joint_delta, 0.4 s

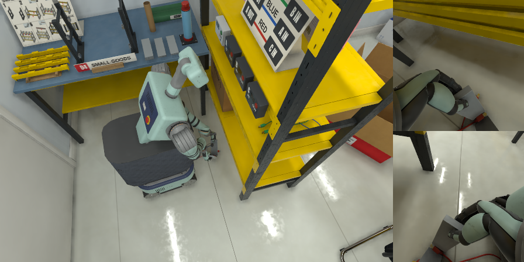R joints 40 -2 -53 37 143 69 9, 378 -75 165, 57 17 -80, -43 -77 -47, 9, tips 13 28 104, 18 49 105, 4 50 105. L joints 40 -1 -29 37 143 36 -59, 455 44 167, 10 -55 -83, -52 -74 43, 9, tips 12 -28 104, 17 -49 105, 3 -50 105. Torso joints 7. Base. Camera 108 -757 1829, 12 49 -86, 95 -32 -5

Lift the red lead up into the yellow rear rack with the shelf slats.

R489512497527492496502491t503518493i498488495m500494497 L496503500507525496479491t501481492i500511496m501508496 B500500500
